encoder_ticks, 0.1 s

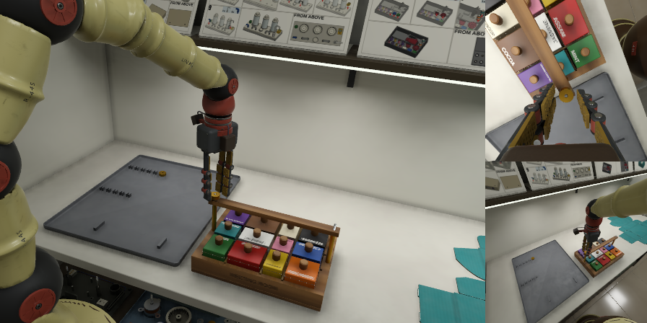R joints -8 -5 26 99 1 59 98, 511 74 1040, 0 1 -100, -100 0 0, 38. Torso joints 146. Base. Camera -55 -549 1545, 65 61 -45, 71 -70 6
1953,1997,2347,3169,2055,2723,3166,38,146,0,0,2048

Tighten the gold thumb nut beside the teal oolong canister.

1953,1998,2346,3167,2054,2726,2972,38,146,0,0,2048
